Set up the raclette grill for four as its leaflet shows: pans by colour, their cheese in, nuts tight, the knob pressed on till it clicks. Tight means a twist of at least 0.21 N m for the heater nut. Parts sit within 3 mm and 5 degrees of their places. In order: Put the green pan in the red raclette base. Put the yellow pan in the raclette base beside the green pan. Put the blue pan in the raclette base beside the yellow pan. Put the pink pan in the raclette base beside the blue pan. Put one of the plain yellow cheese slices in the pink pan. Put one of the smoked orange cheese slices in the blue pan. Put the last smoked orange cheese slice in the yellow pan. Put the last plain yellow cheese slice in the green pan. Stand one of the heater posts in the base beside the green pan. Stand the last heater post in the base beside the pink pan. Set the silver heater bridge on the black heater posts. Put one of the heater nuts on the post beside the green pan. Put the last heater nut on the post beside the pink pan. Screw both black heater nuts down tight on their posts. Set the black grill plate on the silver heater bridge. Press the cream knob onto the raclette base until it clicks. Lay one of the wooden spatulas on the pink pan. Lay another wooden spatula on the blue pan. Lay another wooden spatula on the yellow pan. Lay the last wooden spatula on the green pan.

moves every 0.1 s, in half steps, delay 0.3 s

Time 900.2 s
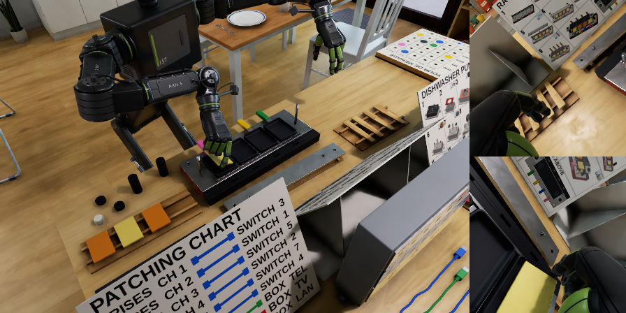C545 R473671421470593479560501420050t515502625i515590626m506545563r490543556l478542551e410610410 L566649508500600500455500589088t515505624i524402625m506401625r490460566l479461559e531619599

R496506501
hold
hold
hold
Rt501512501i501488501
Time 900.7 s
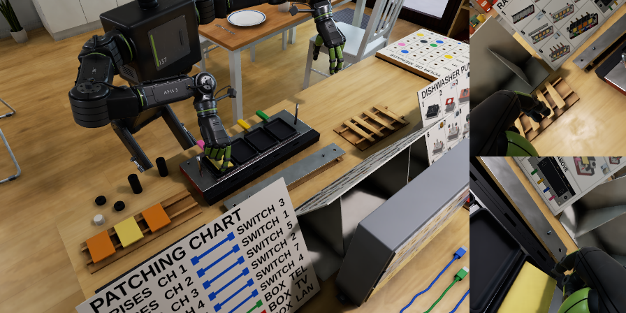C545 R473675421475595484560502420050t515502625i515590626m506545563r490543556l478542551e406613409 L566648508500600500455500589088t515505624i524402625m506401625r490460566l479461559e531619599

Rt500504500i500496500
Rt500499500i500501500
R498500501t500497500i500503500
Rt500496500i500504500
Ri500503500
Ri500503500m500499504r500499502l500499501
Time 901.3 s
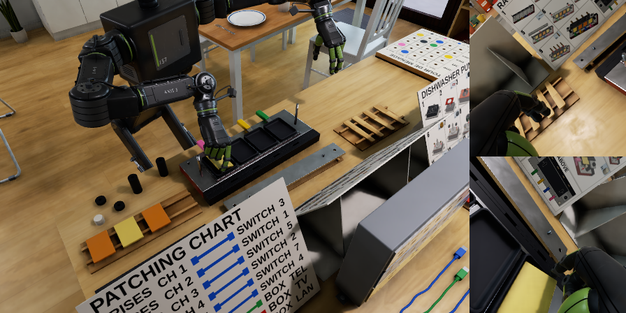C545 R473675421475595484560502420052t515501624i515591626m506545563r490543556l478542551e406613409 L566649508500600500455500589088t515505624i524402625m506401625r490460566l479461559e531619599

Rm500498507r500498506l501498505
Ri500502500m500498508r500499504l500499503
Rm500500506r501497504l501499505
R496494499t500499500m500500504r501498504l501499504
R496476499
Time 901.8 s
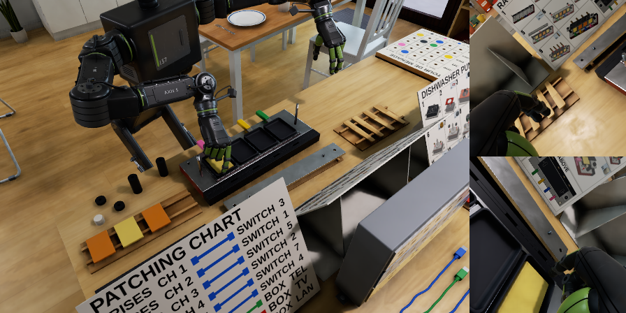C545 R473675421475595484560502420058t515497624i515596626m506544567r490542558l478541553e406613409 L566649508500600500455500589088t515505624i524402625m506401625r490460566l479461559e531619599

R492456494i500501500m500500502r500500502l500500502
R474450472503500495500r499500502l500500501
R451454449506502492500t500499500r499501501
R431476434508502490500r500501501
R420494426507502488500t500499500i500501500r500501501e371514497
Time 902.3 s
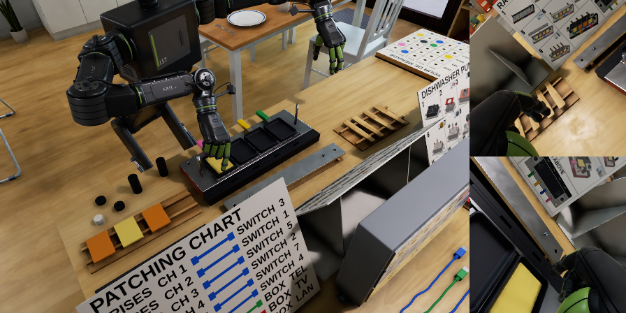C545 R473671420475595484560502420059t515496624i515598626m506543574r491539564l479539559e405611408 L566649508500600500455500589088t515505624i524402625m506401625r490460566l479461559e531619599

R419512422507502486500e368520508
R421520420509502485500t500499500
R419522422509502487500
R417520421509502487500i500501500
R419522422507502486500
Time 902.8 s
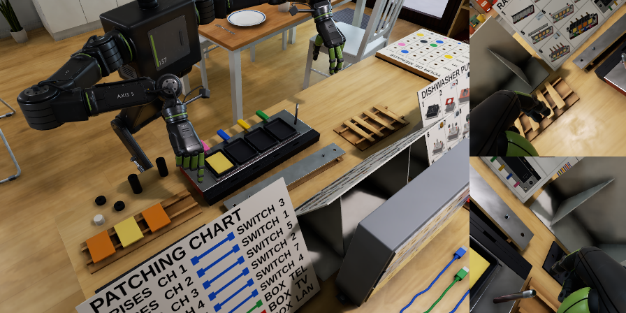C545 R456666403484598490559501419061t515495624i515599625m506543574r490540566l479539559e375612407 L566648507500600500455500589088t515505624i524402625m506401625r490460566l479461559e531619599

R424524425507502486500t500499500
R437520440505500488500
R453512457504500493500
R476506479
hold
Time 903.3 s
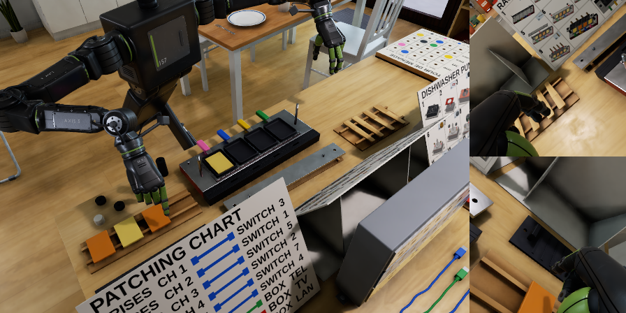C545 R435673382497600498558501418063t515494624i515601625m506543574r490540566l479539559e347620417 L566648507500600500455500589088t515505624i524402625m506401625r490460566l479461559e531619599

hold
hold
hold
hold
hold
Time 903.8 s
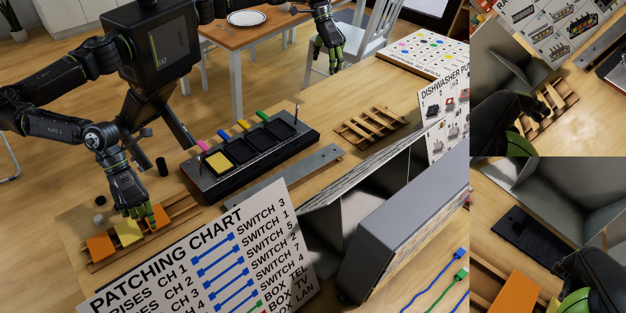C545 R429675376500600500558500418064t515493624i515600625m506543574r490540566l479539559e342621420 L566648507500600500455500589088t515505624i524402625m506401625r490460566l479461559e531619598

R501496502 L499498502
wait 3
R498524501499502498500
R498550499
R496552501500502500500
R499534504
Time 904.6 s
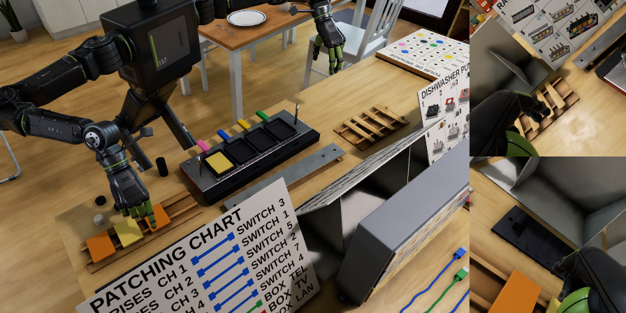C545 R430675376500600500558500418064t515493624i515600625m506543574r490540566l479539559e342621420 L566648507500600500455500589088t515505624i524402625m506401625r490460566l479461559e531619599

R501516504
hold
R499498502
Rt500506500i500496500
Rt500512500i500490500
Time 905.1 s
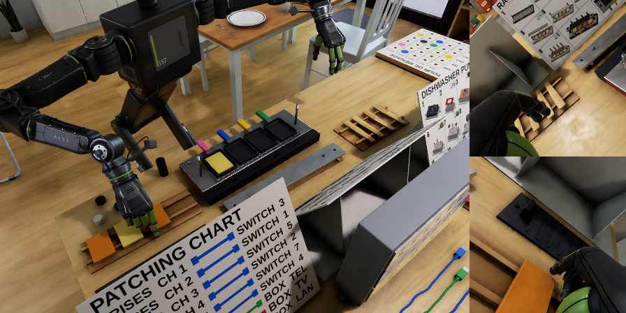C545 R430686376500600500556500417064t515493624i515600625m506543574r490540566l479539559e343622419 L566648507500600500455500589088t515505624i524402625m506401625r490460566l479461559e531619599

Rt500511500i500490500
Rt500502500i500498500
Rt501507501i501493501m500500498r500500498l500500498
R499498502t501514501i501486501m500500497r500500497
Rt500517500i501483500m500500497l501500497
Rt500517500i501483500m500500497r500500497
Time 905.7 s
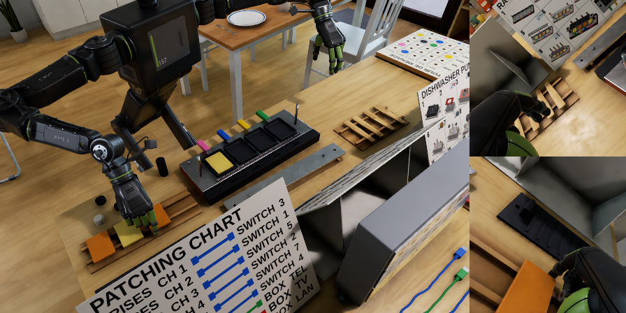C545 R429686376500600500556500417051t515502624i515593625m506543574r490540566l479539559e343622419 L566648507500600500455500589088t515505624i524402625m506401625r490460566l479461559e531619599

Rm500500497r500500497l501501498
Rm500500497l501500498
Rm500500497r500500497l500500498
R501496502
R501482504m500500497r500501497l500500498
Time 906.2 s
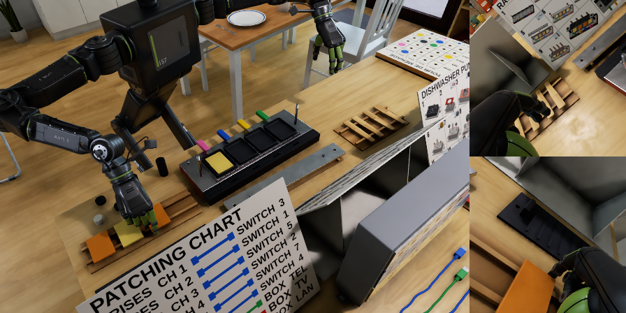C545 R429686376500600500556500417049t515503625i515591626m506543570r490540562l479540556e343622419 L566648507500600500455500589088t515505624i524402625m506401625r490460566l479461559e531619599

R506464509
R526444526497500503500t501517500m500500497r500501498l500501498
R547432545494500508500
R561426558494498510500e552476472
R563426560494498510500m500501499r499501499l500501499e564466468
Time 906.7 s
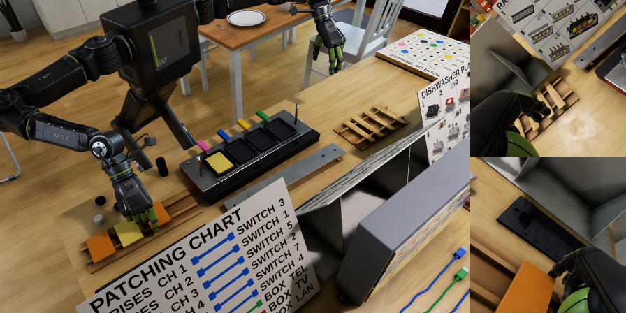C545 R430682377500600500556500417049t515503625i515591626m506544565r490541558l479540553e343622419 L566648507500600500455500589088t515505624i524402625m506401625r490460566l479461559e531619599

R563424560492498510500
R562430560492498510500
R560436563494498510500r500502499
R561448567494498510500
R569476573492500510500
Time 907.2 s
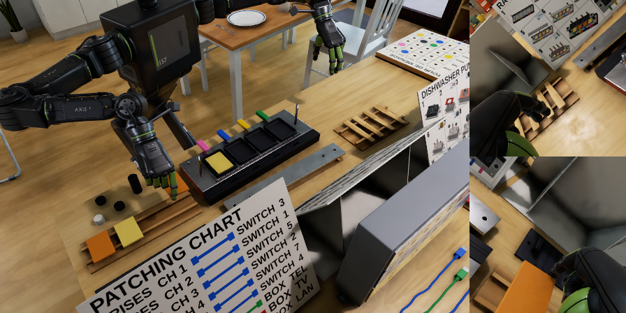C545 R445663391492600494557499418049t515503625i515591626m506544563r490542556l478541551e357616412 L566649507500600500455500589088t515505624i524402625m506401625r490460566l479461559e531619599

R576506577492500510500e624470492
R578524576492498510500e629476503
R575528573493498512500
R572532570493498512500
R570536568492498510500
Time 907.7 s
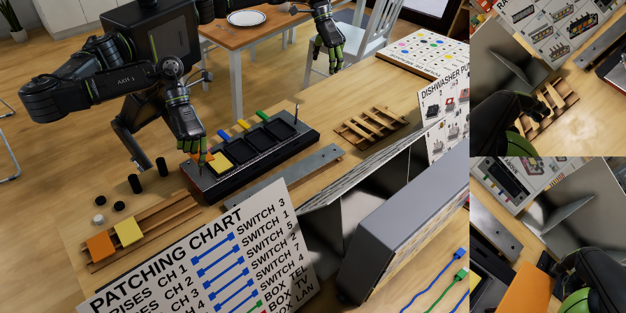C545 R463655409483598487558499419049t515503625i515591626m506544563r490543556l478542551e385606407 L566648508500600500455500589088t515505624i524402625m506401625r490460566l479461559e531619599

R567540567492498508500
R564540562492498508500e607512546
R544536542495498505500
R520530520
R503518503500500500500
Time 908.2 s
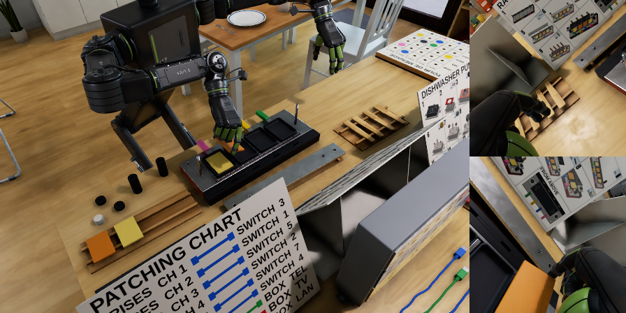C545 R483664427473594480560500420049t515503625i515591626m506544563r490543556l478542551e419606414 L566649508500600500455500589088t515505624i524402625m506401625r490460566l479461559e531619599

hold
hold
hold
R496508499506500492500
R493518498511500489500
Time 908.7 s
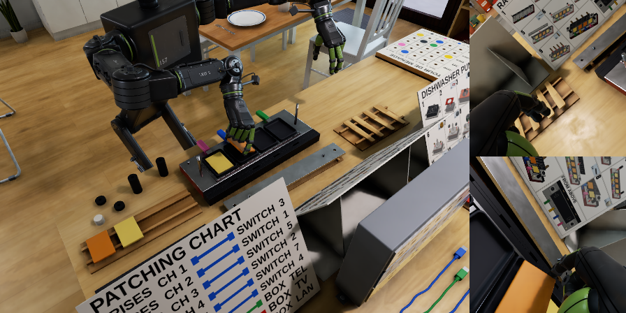C545 R490671433470593477560500420049t515503625i515591626m506544563r490543556l478542551e429609419 L566648508500600500455500589088t515505624i524402625m506401625r490460566l479461559e531619599

R493518498510502491500t502517500
R494512502
R496506501
hold
hold
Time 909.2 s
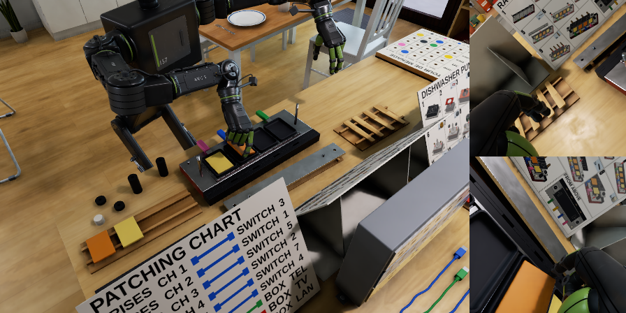C545 R489674433475595483560501420049t515503625i515591626m506544563r490543556l478542551e426612416 L566649508500600500455500589088t515505624i524402625m506401625r490460566l479461559e531619599

hold
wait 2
R496498499
R495498497
hold
R496498499
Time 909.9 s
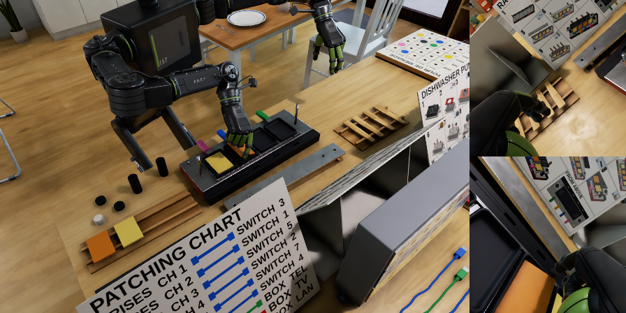C545 R489675433475595483559501420049t516503625i515591626m506544563r490543556l478542551e426612416 L566649508500600500455500589088t515505624i524402625m506401625r490460566l479461559e531619599

hold
hold
Rt500509500i500492500
Rt501500500i500499500
Rt500498500i500502500
Rt500496500i500504500
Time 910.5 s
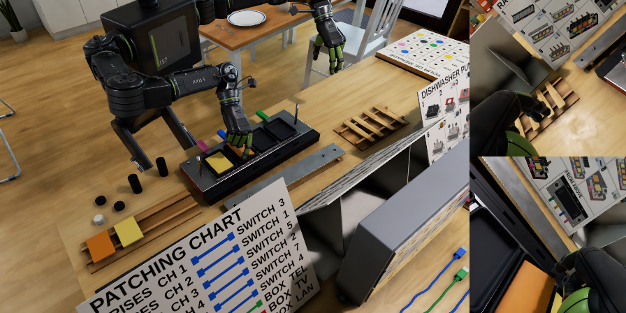C545 R489675433475595483559501420049t516503625i515591626m506544563r490543556l478542551e425612416 L566649508500600500455500589088t515505624i524402625m506401625r490460566l479461559e531619599

hold
Rm500500502r500499501l500499501
Rt499498500i500501500m500499506r500499502
Ri500502500m500498507r500498506l501498505
Rm500499507r500499504l501499504
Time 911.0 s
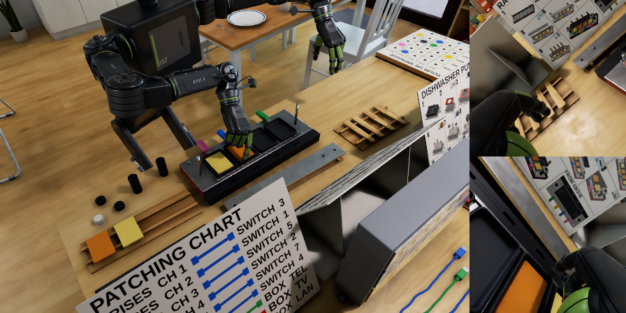C545 R489675433475595483559501420055t516499625i515595626m506544563r490543556l478542551e425612416 L566649508500600500455500589088t515505624i524402625m506401625r490460566l479461559e531619599

R496496501t500499500m500500505r500499506l501498504
R496488501r500499505l500500504
R498476501m500501502
R492464494l501500502
R479458485499500498500r500500501l501500501
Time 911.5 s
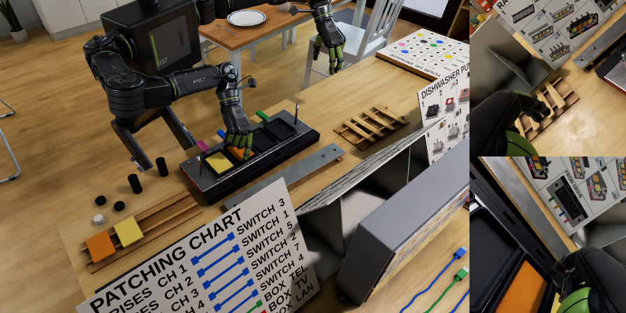C545 R489675433475595483559501420058t515497625i515597625m506543572r490541561l479539556e425612416 L566649508500600500455500589088t515505624i524402625m506401625r490460566l479461559e531619599

R461464469501500496500i500501500e449480478
R439476450503502495500e421486469
R426486441505502495500t500499500e404496467
R427490443505500495500e400502473
R426490441505500495500
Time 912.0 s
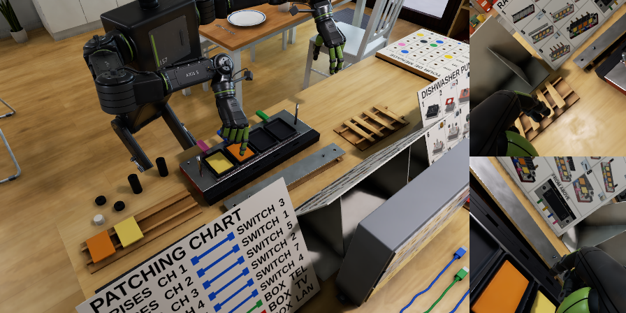C545 R485667430477596483559500420059t515496625i515598625m506544574r490540566l479539559e419608414 L566649508500600500455500589088t515505624i524402625m506401625r490460566l479461559e531619599

R422490434505502495500
R421494430503502495500
R423506436503502495500
R426512441505502495500t500499500i500501500
R429512444505502495500e405516517
